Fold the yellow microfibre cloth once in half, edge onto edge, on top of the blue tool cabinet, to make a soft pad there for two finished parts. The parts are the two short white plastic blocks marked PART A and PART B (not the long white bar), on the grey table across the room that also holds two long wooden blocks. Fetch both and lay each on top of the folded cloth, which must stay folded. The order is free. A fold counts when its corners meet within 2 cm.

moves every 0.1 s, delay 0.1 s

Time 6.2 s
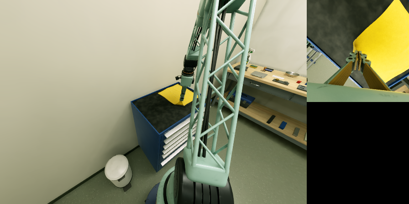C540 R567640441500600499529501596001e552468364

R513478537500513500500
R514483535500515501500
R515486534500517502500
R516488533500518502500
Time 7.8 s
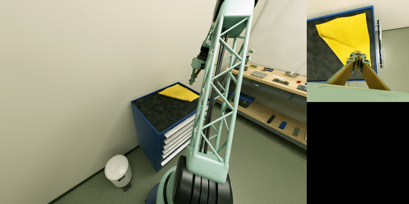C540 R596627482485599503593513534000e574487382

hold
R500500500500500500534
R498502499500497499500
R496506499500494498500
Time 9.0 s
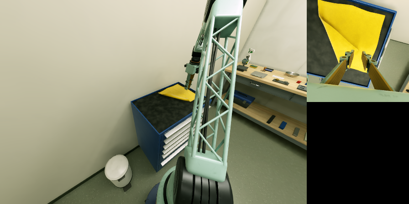C540 R588639479498600500571502570034e565488385

R495506499500493497500
hold
hold
hold
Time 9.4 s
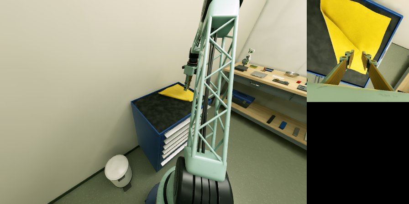C540 R587640479501600500567500575034e563488386

R500506501500500500496
R500512501
R500519501
R500521501
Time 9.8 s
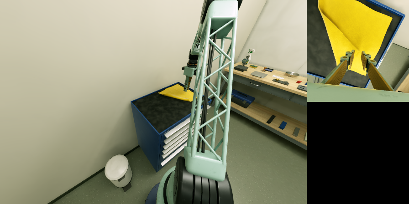C540 R587645480500600500567500575030e563490388

R500521501
R500519500
R500514500
R500509500
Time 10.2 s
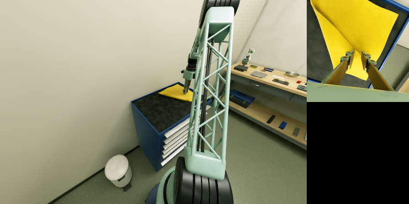C540 R587653480500600499567500575030e564494391

hold
R500501500
hold
hold
R500501500500500500470
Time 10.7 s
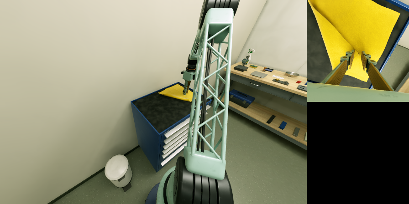C540 R587654480500600500567500575030e564494392

hold
hold
hold
hold
hold
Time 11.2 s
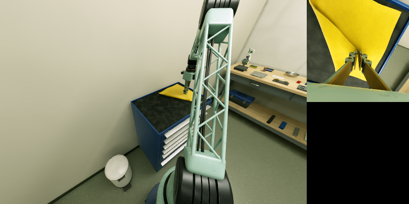C540 R587654480500600500567500575002e564494392

hold
R500501500
hold
hold
R500501500
hold
R500502500
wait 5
R501493501500502501500
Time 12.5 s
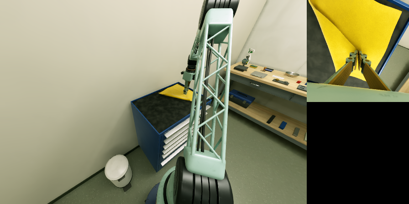C540 R587654480500600500567500575002e564495392

R502483501500504501500
R504472501500505501500
R505467502499506502500
R507469502499510504500
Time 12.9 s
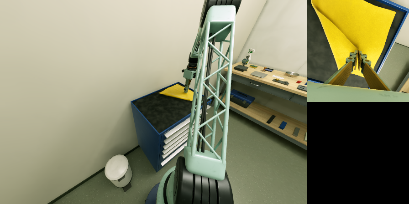C540 R588646480499600500571500571002e565490388

R508473503499514505500
R508475503499516506500
R508476503499516506500
R508480503499513506500
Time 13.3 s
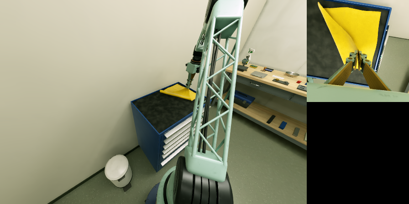C540 R591634481493600500584506554002e569488384

R506484503500511505500
R504491502
R502497500500502501500
hold
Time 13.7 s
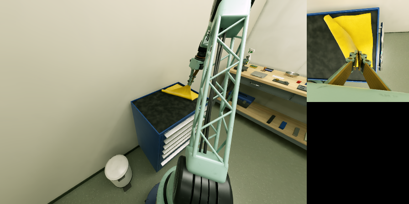C540 R594628482487599501589511543002e571487383

hold
hold
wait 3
R508499505500505501500
R517499508501511502500
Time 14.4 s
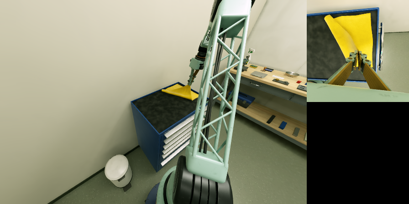C540 R594628482487599501590511543002e572488383

R524500508502515504500
R526500505503517504500
R525500501503518503500
R521502498503518503500
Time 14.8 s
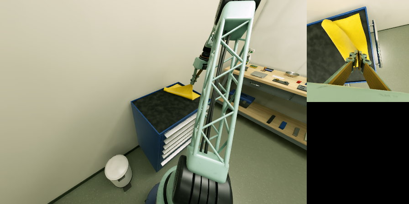C540 R604628485483598506596515521002e579490382

R518503495503518502500
R518503492503518502500
R516503488503519502500
R515503486503519502500
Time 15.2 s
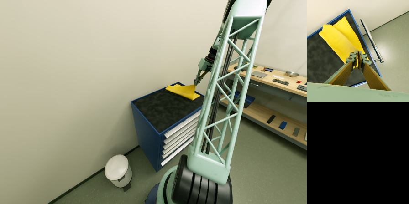C540 R612629482482597515598519495002e584486377

R513502483504518501500
R511502481504517501500
R509502480504518501500
R509501481503517501500
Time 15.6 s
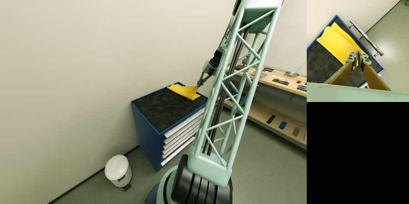C540 R617630475485595526593523471002e585479368

R506501484502514501500
R504501488501510501500
R502502493500506500500
hold
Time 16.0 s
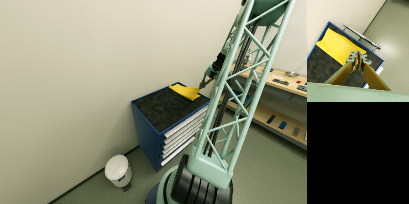C540 R619631469489594532585526455002e585475363

hold
hold
hold
R499506503499496504500
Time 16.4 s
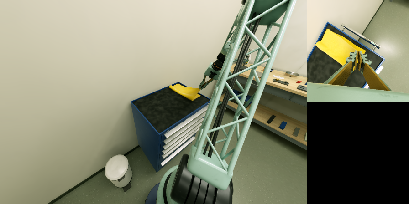C540 R619631469490594532585525454002e584475363

R499513506498492507500
R501521509497489510500
R500522508498488512500
R502524506498488512500
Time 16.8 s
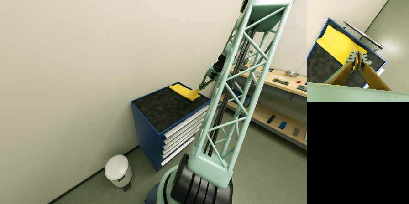C540 R619637471477594526587531463002e593486371

R504524503498488512500
R506524501498488512500
R507524500498488512500
R506521500498490511500
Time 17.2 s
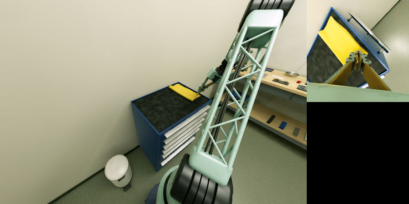C540 R621647472459590516587544477002e606503381

R504516499499492509500
R502508499500495505500
R501503500
hold
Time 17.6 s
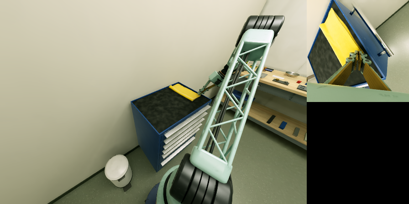C540 R623652472448585510584553485002e612512384

hold
R500500500500500500519
hold
hold
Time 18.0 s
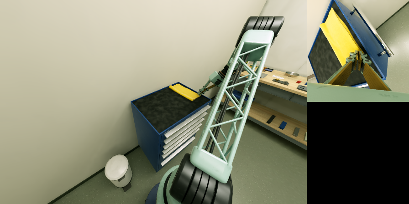C540 R623652472448585510584553485006e612512384

hold
hold
hold
R500499500
hold
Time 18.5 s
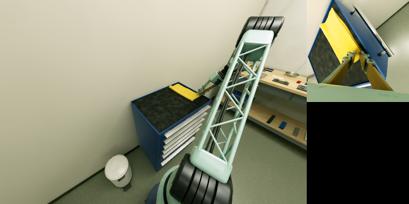C540 R623652472448585510584553485022e612512384

R501498500
R505492499
R509483498
R511474498500502498500
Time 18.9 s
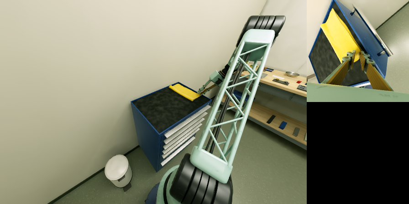C540 R625648472448585510584553485022e612511383

R510471499500504495500
R506475500500506491500
R503483500501509488500
R501487500501510486500
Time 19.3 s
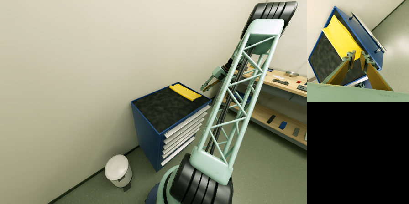C540 R628639471459590515587543477022e606499377

R501486500500511485500
R501486500500511484500
R500486501500510484500
R499486500500510485500
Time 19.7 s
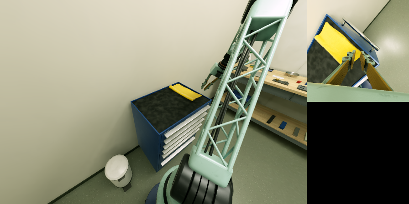C540 R628633472481596521590525463022e594485371

R499488501500510486500
R499490500500508488500
R499492501500505491500
hold
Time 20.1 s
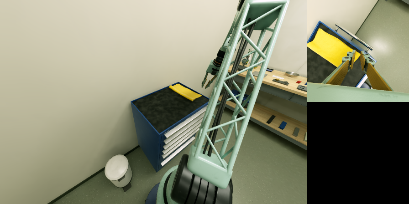C540 R628628472499597523588512453022e584478367

R500499501
hold
hold
hold
B499500499
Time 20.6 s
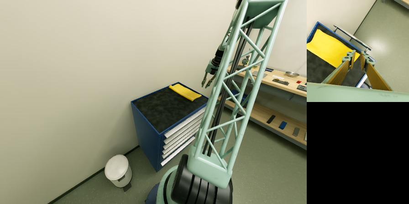C540 R628628472500597522588510453022e583478367

B497500497
B494500495
B491500493
B488500490
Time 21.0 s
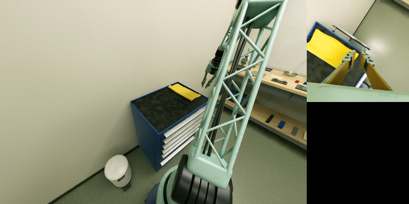C540 R628628472500598522588510453022e584478366

B485500488
B483499486
B481499484
B478500482
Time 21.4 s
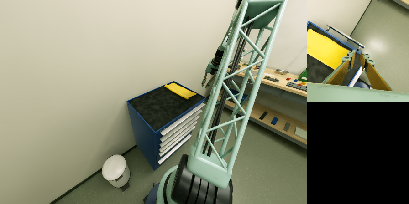C540 R628628472500597522588510453022e584478366

B475499480
B472498478
B469497475
B467496474
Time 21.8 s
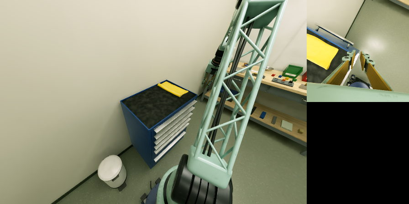C540 R628628472500598522588510453022e586478365

B464496472
B461495470
B458493469
B455491467
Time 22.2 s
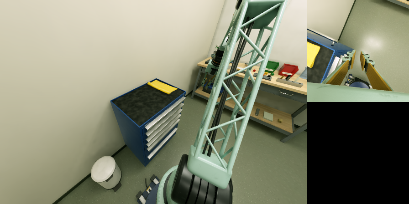C540 R628628472500597522588511453022e586478365

B452490465
B450489464
B448486463
B446483461
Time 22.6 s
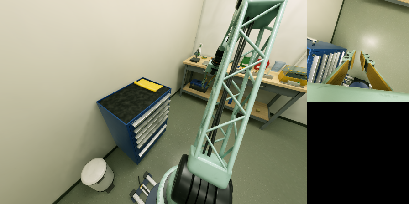C540 R628628472500597522588511453022e587478365

B444482459
B441480458
B440476458
B439473457
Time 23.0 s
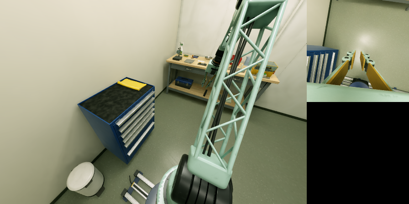C540 R628628472500597522588511453022e588478365

B438471456
B437468455
B437465454
B437462454
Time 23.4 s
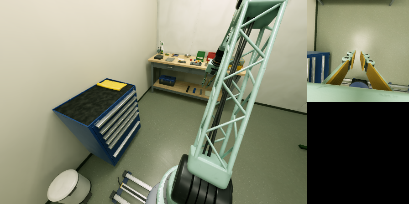C540 R628628472500597522588511453022e589478365

B437459453
B437456452
B438454452
B440451452
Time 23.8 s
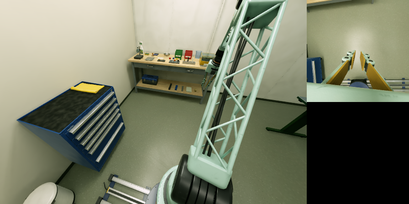C540 R628628472500597522588511453022e589478365

B442449453
B443447452
B445445452
B448444452
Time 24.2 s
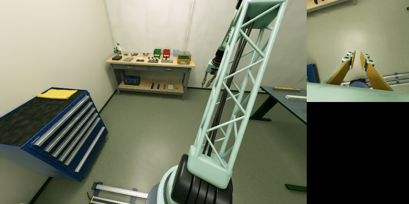C540 R628628472500597523588511453022e589478366

B450442453
B453441453
B456441454
B459441454
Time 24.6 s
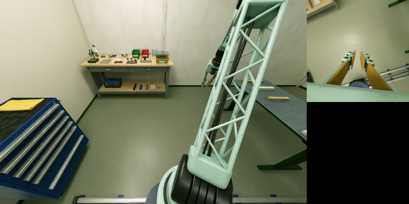C540 R628628472499597522588511453022e589478366

B462441455
B465441456
B468442457
B471443458
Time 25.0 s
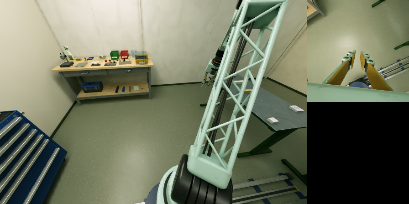C540 R628628472499597522588511453022e589478367

B474444459
B477446460
B479448461
B481449462
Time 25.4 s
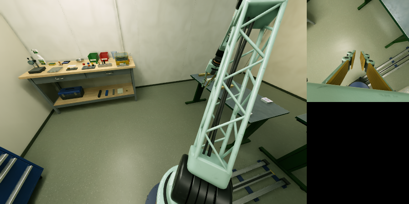C540 R628628472499597522588511453022e588478367

B484451464
B487454466
B488457467
B490459469
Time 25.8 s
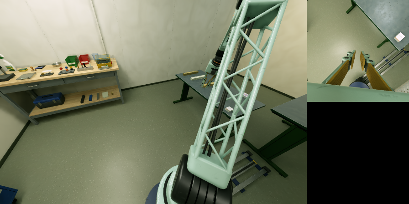C540 R628628472500597522588511453022e587478367

B492462471
B493465473
B495467474
B496469475
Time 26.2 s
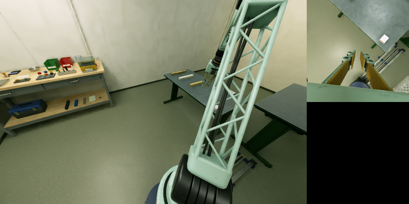C540 R628628472500597522588511453022e586478368

B496472478
B497476480
B498479482
B498481484
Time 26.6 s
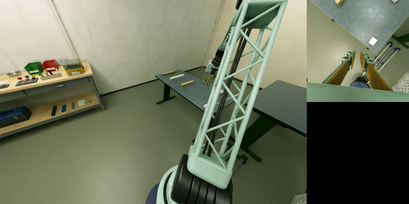C540 R628628472500597522588511453022e585478367

B499483486
B500486489
B499489491
B499492493
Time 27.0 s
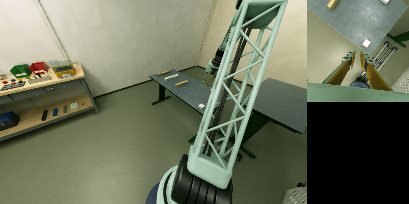C540 R628628472500597522588511453022e584478367

B500494495
hold
B500499499
hold
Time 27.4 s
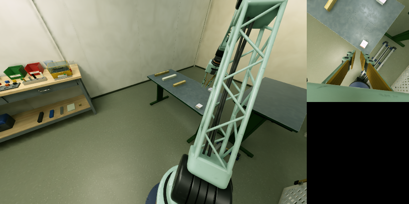C540 R628628472500598522588511453022e583478367

hold
hold
hold
R503508503499503500540
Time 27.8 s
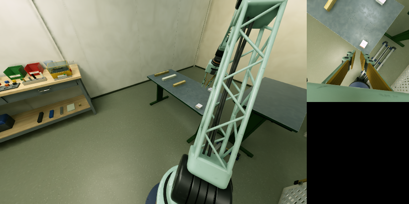C540 R628628472500597522588510453022e583478367

R506517507497506501540
R509530513494510501540
R511538515493513501540
R512543517493515501540
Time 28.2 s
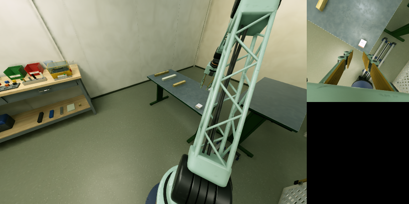C540 R632639476501599515580508441057e587488377

R512545517493516501540
R512546516493516501539
R511548515493515501500
R510548514495511500500
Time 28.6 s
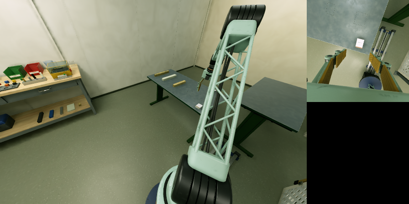C540 R637659483500600502564502423109e593509393

R508550513498507500500
R507552511
R506550508
R503543505
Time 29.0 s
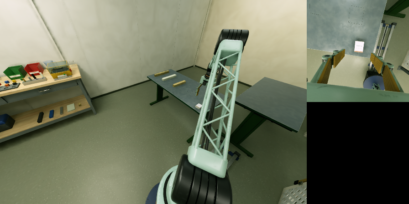C540 R640681488499600498559499419110e598528402

R501533502
R500518500
R500506500
R500499500501500499500
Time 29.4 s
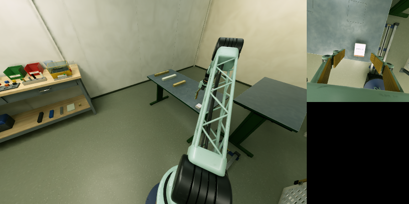C540 R640690488499600500559500419110e599533405

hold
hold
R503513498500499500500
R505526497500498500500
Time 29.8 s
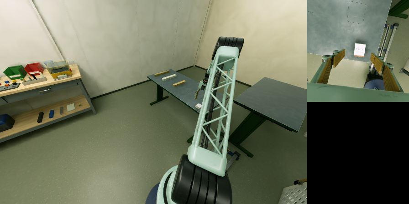C540 R641691488500600500559500419110e600534405

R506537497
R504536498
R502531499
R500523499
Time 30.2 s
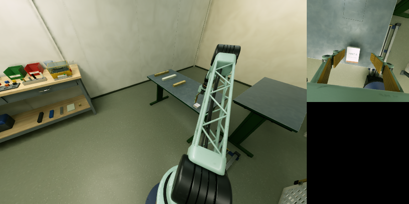C540 R642706487499600500560500420111e603544408

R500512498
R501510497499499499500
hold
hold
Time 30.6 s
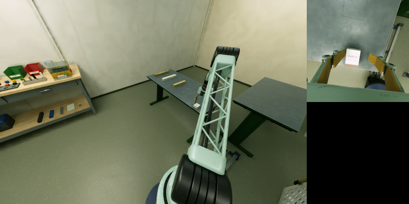C540 R642708488499600501561501421110e603545408

hold
R501496498499500499506
R501488498
R500478499
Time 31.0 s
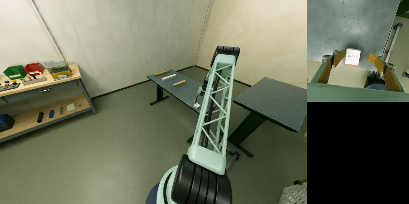C540 R643706487500600501561501421109e603543408

R499472501
R494471502
R489476503
R486487505499501500500
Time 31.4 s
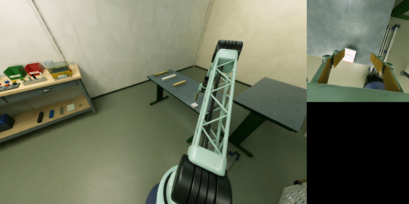C540 R640695488500600501561501421110e600535405

R486495505
R491500503
R497500501
hold
